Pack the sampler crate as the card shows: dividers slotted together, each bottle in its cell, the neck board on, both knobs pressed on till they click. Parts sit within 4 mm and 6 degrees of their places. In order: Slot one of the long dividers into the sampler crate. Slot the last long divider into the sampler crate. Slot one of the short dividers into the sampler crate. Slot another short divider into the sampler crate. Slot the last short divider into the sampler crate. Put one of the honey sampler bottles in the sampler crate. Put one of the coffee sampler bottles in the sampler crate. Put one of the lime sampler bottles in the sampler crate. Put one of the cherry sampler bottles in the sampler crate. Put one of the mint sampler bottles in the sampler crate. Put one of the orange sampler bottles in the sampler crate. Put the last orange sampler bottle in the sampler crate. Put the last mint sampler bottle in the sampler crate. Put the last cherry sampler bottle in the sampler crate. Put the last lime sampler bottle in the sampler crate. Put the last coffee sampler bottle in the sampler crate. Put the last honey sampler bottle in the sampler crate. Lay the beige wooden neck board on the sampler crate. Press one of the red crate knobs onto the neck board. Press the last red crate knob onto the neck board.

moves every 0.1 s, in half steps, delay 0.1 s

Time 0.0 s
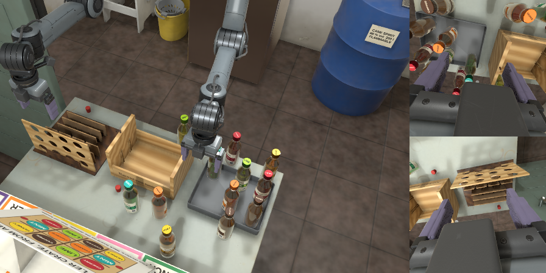C552 R388728447500600499407500537094e414686532 L513740412501600501407501538094e534697500

hold
B500504502
B500515509
B500529517
B500542524
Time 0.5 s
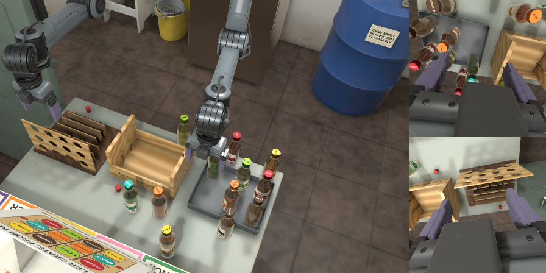C552 R394727444500600499407500536094e417686530 L519740412501600501407500536094e537697499

B501551530
B503557534
B504559535
B503557533
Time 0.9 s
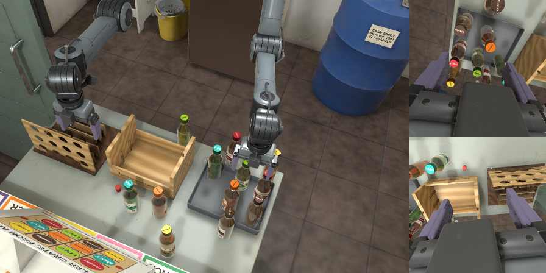C552 R433728424500600499403500525094e449686511 L562740405501600501403501526094e571697495

B503551530
B503541524
B502529517
B501515509
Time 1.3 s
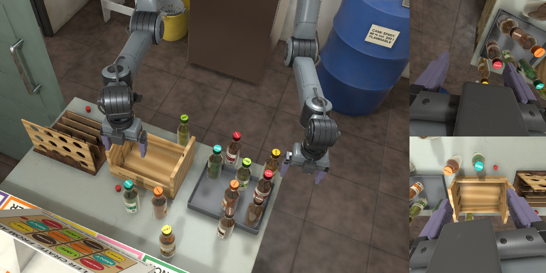C552 R462728412500600499402500518094e471686500 L592740403501600501402501518094e594697493

hold
hold
hold
hold
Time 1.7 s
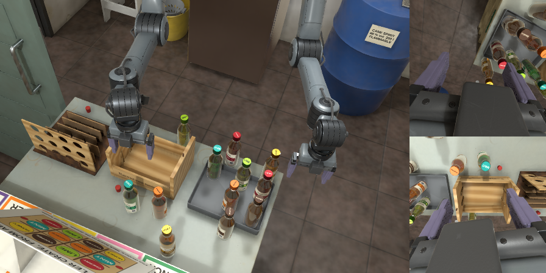C552 R463728411500600499402500517094e471686499 L593740403501600501402500518094e595697493

hold
hold
E498503
E481499
E452492
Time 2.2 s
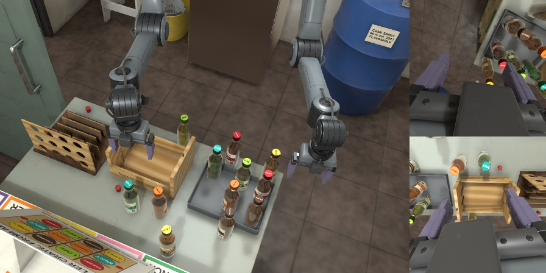C552 R463728411500600499401500517094e472686499 L593740403501600501402501518094e595697493

E421483
E401476
E400475
E420479
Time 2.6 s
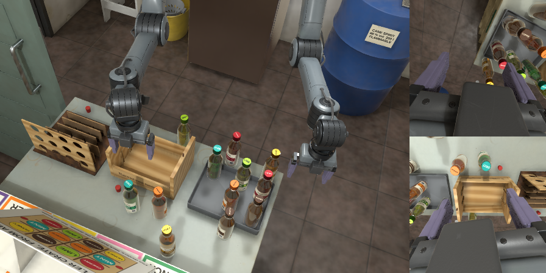C552 R463728411500600499401500517094e472686499 L593740403501600501402501518094e595697493

E452487
hold
hold
hold
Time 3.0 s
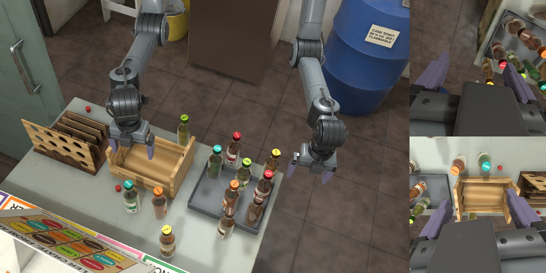C552 R463728411500600499401500517094e472686499 L593740403501600501402501518094e595697493

hold
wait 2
R479510519500512500460
R455518537500524500460
R441528552500530500460
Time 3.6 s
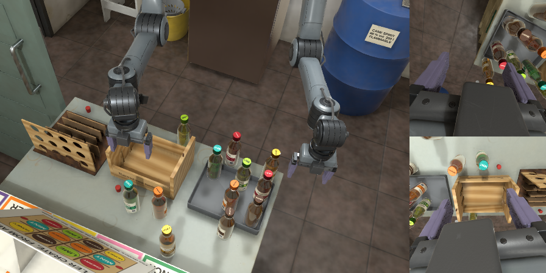C552 R460729414500600499403500524094e471687501 L593740403501600501402501518094e595697493

R437528558500534500460
R432530562500538500460
R430532562500538500460
R429532561500536500473
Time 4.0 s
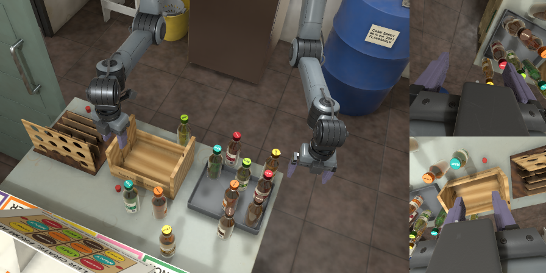C552 R444736429500600499414500552033e467696514 L593740403501600501402500518094e595697493

R429530561500536500500
R432530562500538500500
R432530562503538501500
R430530562503538501500
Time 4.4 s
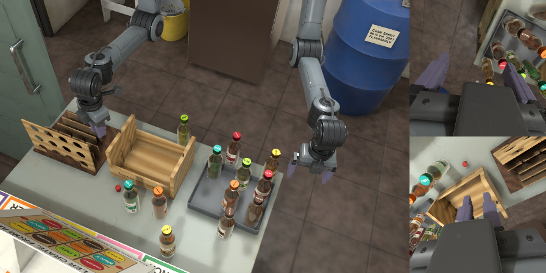C552 R428743443500600500433500574020e464700524 L593740403501600501402501518094e595697493

R431530560500536500500
R433532559500536500500
R434532557500536500500
R437534552501538502500
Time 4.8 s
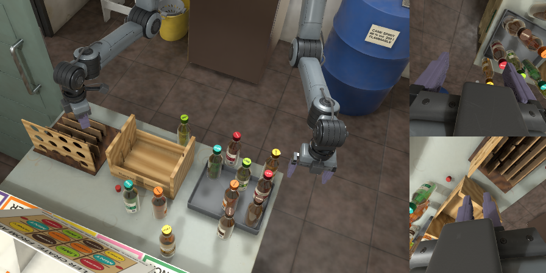C552 R415749454500600500453500588020e462702530 L593740403501600501402501518094e595697493

R442540550501538502500
R449544546500536500500
R455548542500536500500
R458554539501538502500
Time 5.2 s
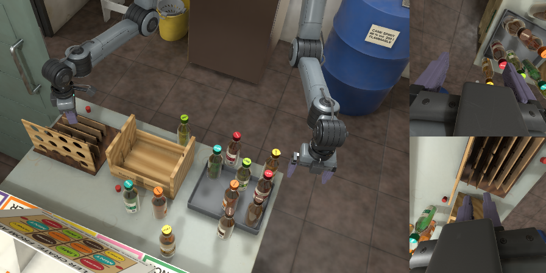C552 R403758465500600500480500598020e460703535 L593740403501600501402501518094e595697493

R461558536501538502500
R465564530500536500500
R470570524498536501500
R476578518499536503500
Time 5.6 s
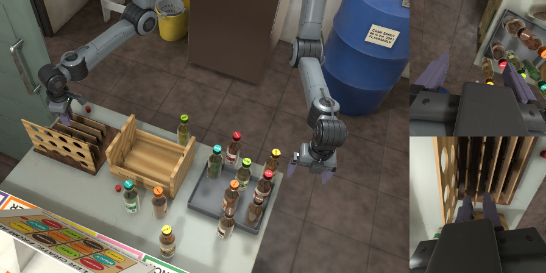C552 R394772472500600500509500600020e457702535 L593740403501600501402501518094e595697493

R483582514501536502500
R492572507500532500500
R496556501500524500500
R498532501
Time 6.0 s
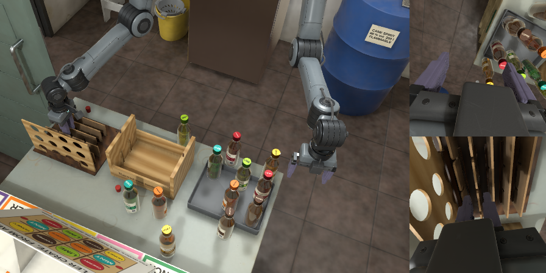C552 R391789475500600500534500594020e455700530 L593740403501600501402501518094e595697493

hold
R500500500
R502500499500502500500
hold
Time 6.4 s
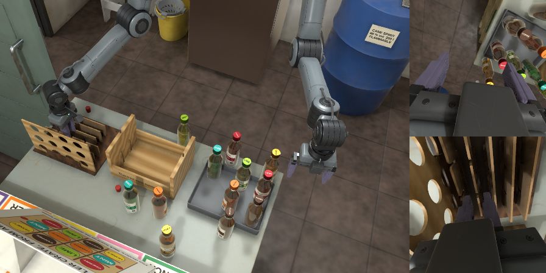C552 R391791475500600501537500593020e453699528 L593740403501600501402501518094e595697493

R500502500
R500518500
R501534497
R501540497498500501500
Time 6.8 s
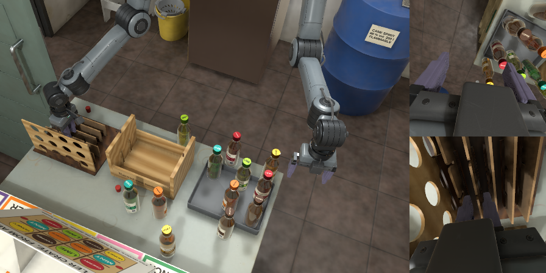C552 R391795474500600501538499593020e452698526 L593740403501600501402501518094e595697493

R502536499
R500520500
hold
R500500500
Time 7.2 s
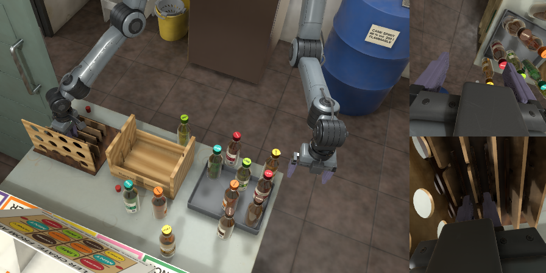C552 R391800474500600500538500593020e449696524 L593740403501600501402501518094e595697493

R503500501500500500480
hold
R500500500
hold
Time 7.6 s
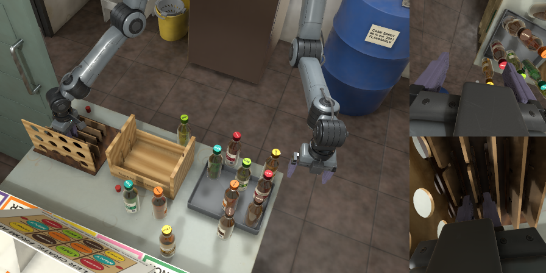C552 R391800474499600500538500593015e449697524 L593740403501600501402501518094e595697493

hold
hold
R500496500
R498476501
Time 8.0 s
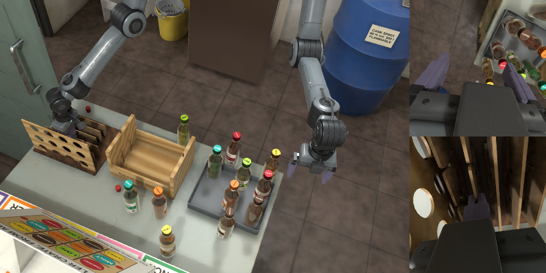C552 R391800474499600500538500593003e449696524 L593740403501600501402501518094e595697493

R500450500
R502432499500502500500e529520533
R506420498500506500500
R513410496502510499500
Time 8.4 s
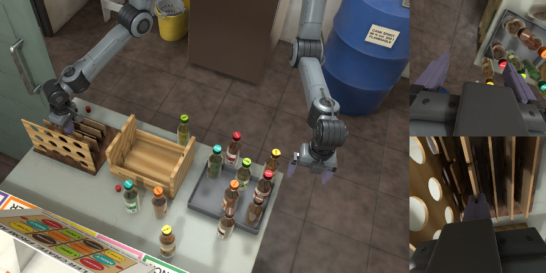C552 R391788474499600500539501592003e454700529 L593740403501600501402501518094e595697493

R526408490502512499500
R539412485500512500500
R553420481500512500500
R565434475501512497500
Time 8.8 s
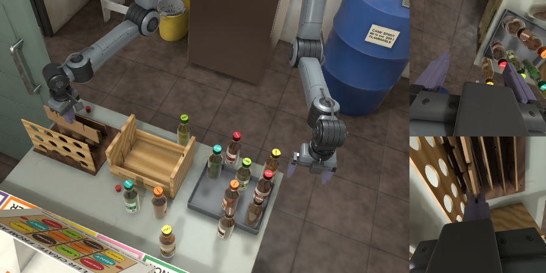C552 R398768472499600500547501588003e460703536 L593740403501600501402501518094e595697493

R577446471501512497500
R586460468500512500500
R591474469500512500500
R592486466501512497500
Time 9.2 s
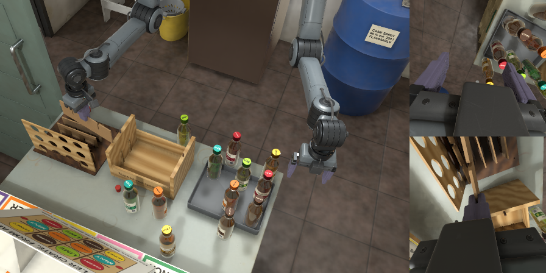C552 R416757465498600500555501584003e463704541 L593740403501600501402501518094e595697493

R594494466501510497500
R594498466500510500500
R595500468500510500500
R594500466499508498500
